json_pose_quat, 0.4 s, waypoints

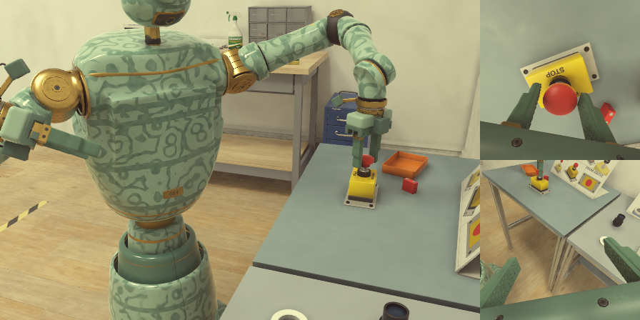R 452 -266 1099, 24 85 -47, 94 -7 35, 110. L 485 365 946, 0 0 -100, -5 100 0, 49. Base. Camera 1137 -410 1345, -78 50 -38, 54 84 -2
{"right": {"position": [0.452, -0.266, 1.099], "rotation": [0.223, -0.565, -0.644, -0.466], "gripper": 0.110}, "left": {"position": [0.485, 0.365, 0.946], "rotation": [0.000, -0.027, 1.000, -0.002], "gripper": 0.049}, "base": [0.000, 0.000, 0.000]}

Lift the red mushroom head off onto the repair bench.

{"right": {"position": [0.451, -0.266, 1.100]}, "left": {"rotation": [0.001, -0.029, 1.000, -0.001], "gripper": 0.029}, "base": [0.000, 0.000, -0.001]}
